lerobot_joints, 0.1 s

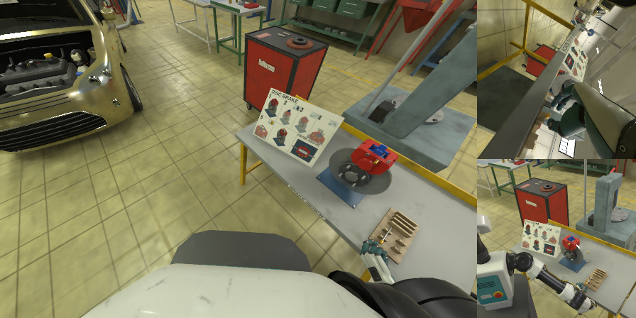R joints -43 45 61 -140 -54 116, 178 -556 777, 64 -74 -21, 75 66 0, 24, tips 15 27 124, 23 66 125, 6 67 125, -10 40 66, -21 39 59. Torso joints 415. Base. Camera 64 -2 1508, 59 3 -81, 5 -100 0
{"j1.pos": -43.0, "j2.pos": 44.9, "j3.pos": 60.6, "j4.pos": -139.8, "j5.pos": -53.7, "j6.pos": 116.2, "grip.pos": 25, "thumb_x.pos": 14.9, "thumb_y.pos": 27.4, "thumb_z.pos": 124.5, "index_x.pos": 23.3, "index_y.pos": 66.5, "index_z.pos": 125.5, "middle_x.pos": 6.1, "middle_y.pos": 66.5, "middle_z.pos": 125.1, "ring_x.pos": -9.8, "ring_y.pos": 39.8, "ring_z.pos": 66.0, "little_x.pos": -21.3, "little_y.pos": 38.8, "little_z.pos": 59.3, "t1.pos": 414.7, "forward.pos": 0.0, "left.pos": 0.0, "turn_left.pos": 0.0}

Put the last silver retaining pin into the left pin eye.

{"j1.pos": -42.1, "j2.pos": 45.1, "j3.pos": 59.8, "j4.pos": -140.4, "j5.pos": -53.5, "j6.pos": 117.0, "grip.pos": 26, "thumb_x.pos": 14.8, "thumb_y.pos": 26.6, "thumb_z.pos": 124.8, "index_x.pos": 23.3, "index_y.pos": 66.5, "index_z.pos": 125.4, "middle_x.pos": 6.1, "middle_y.pos": 66.6, "middle_z.pos": 125.1, "ring_x.pos": -9.9, "ring_y.pos": 40.0, "ring_z.pos": 65.6, "little_x.pos": -21.1, "little_y.pos": 38.8, "little_z.pos": 59.2, "t1.pos": 414.7, "forward.pos": 0.2, "left.pos": -0.1, "turn_left.pos": 0.0}
